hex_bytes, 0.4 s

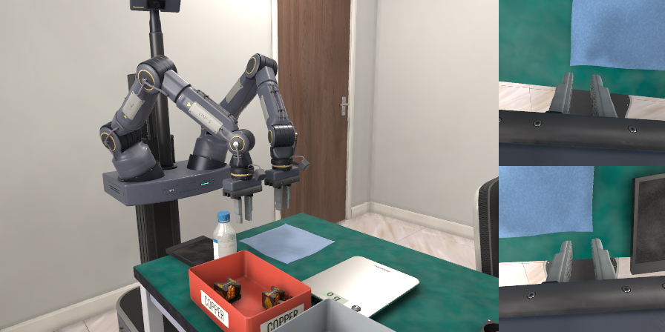R -28 361 1000, 0 100 -1, -77 0 -64, 24. L 95 360 1103, 0 100 0, -77 0 -64, 22. Camera 431, -1 20 98, 100 3 0

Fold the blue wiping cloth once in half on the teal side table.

7F87F79D1800800800C928087EE9D18007F77FBCDD
